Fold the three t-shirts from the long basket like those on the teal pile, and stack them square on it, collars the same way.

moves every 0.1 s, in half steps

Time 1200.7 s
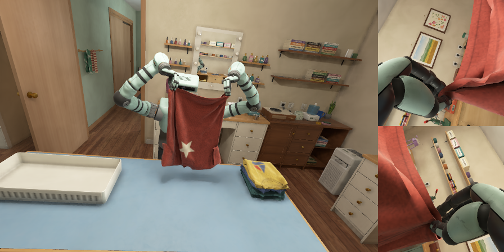C524 R483546454503581441567455442000t514539601i518549604m503546603e415570480 L556543454503581441559546566000t512461602i517453605m504455603e614568519

L497498501
hold
R499496504
L496496505
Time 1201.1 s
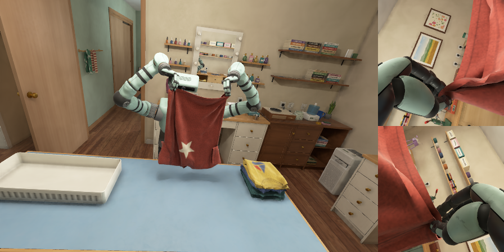C524 R483546453503581441567455442000t514539601i518549604m503546603e415570480 L556543454503580441559546566000t512461602i517453605m504455603e614568519

L496496505
hold
hold
hold
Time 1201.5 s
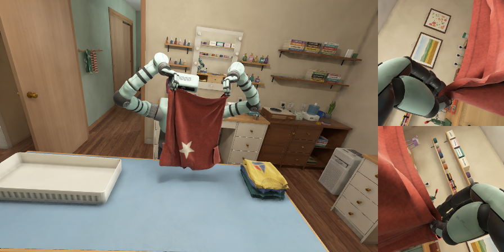C524 R483546453503581441567455442000t514539601i518549604m503546603e415570480 L556543454503580441559546566000t512461602i517453605m504455603e614568519

hold
hold
hold
hold
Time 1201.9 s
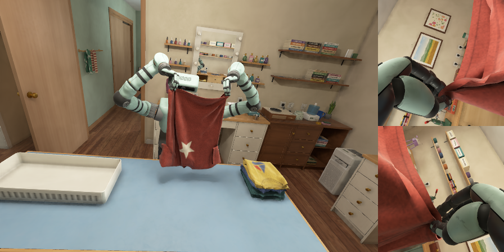C524 R483546453503581441567455442000t514539601i518549604m503546603e415570480 L556543454503580441559546566000t512461602i517453605m504455603e614568519

hold
hold
hold
hold
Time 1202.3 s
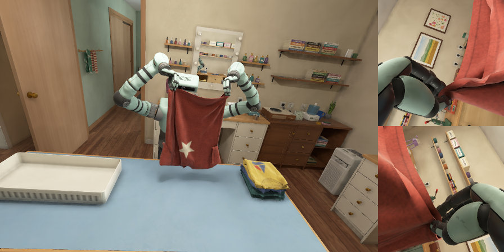C524 R483546453503581441567455442000t514539601i518549604m503546603e415570480 L556543454503580441559546566000t512461602i517453605m504455603e614568519

hold
hold
hold
hold
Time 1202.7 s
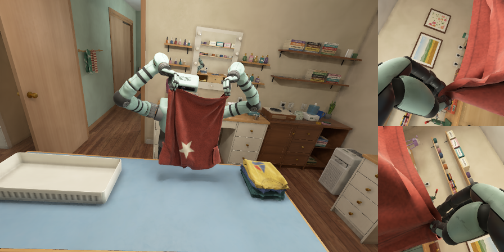C524 R483546453503581441567455442000t514539601i518549604m503546603e415570480 L556543454503580441559546566000t512461602i517453605m504455603e614568519

hold
hold
hold
hold
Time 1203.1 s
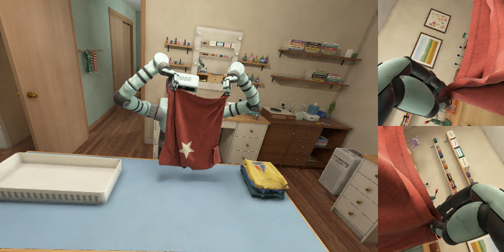C524 R483546453503581441567455442000t514539601i518549604m503546603e415570480 L556543454503580441559546566000t512461602i517453605m504455603e614568519

hold
hold
hold
hold
